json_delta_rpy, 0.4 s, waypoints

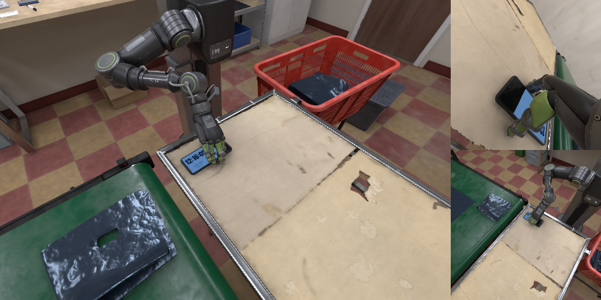R 420 -270 14, -2 -21 -98, 100 -1 -2, 83, tips 16 -3 113, 25 99 110, 7 103 114, -11 99 111, -29 98 91. Camera 791 -499 547, -50 38 -78, 61 79 -1

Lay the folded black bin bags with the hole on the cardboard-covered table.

{"arm": {"position": {"x": -0.1, "y": -1.0, "z": 15.4}, "rotation": {"roll": 0.0, "pitch": -0.4, "yaw": 0.7}, "thumb": {"thumb_x": 0.3, "thumb_y": 0.6, "thumb_z": 0.6}, "index": {"index_x": 0.0, "index_y": 2.5, "index_z": -0.5}, "middle": {"middle_x": 0.0, "middle_y": -0.7, "middle_z": 1.0}, "ring": {"ring_x": 0.0, "ring_y": 2.9, "ring_z": -1.0}, "little": {"little_x": -0.1, "little_y": 0.4, "little_z": -0.2}}}
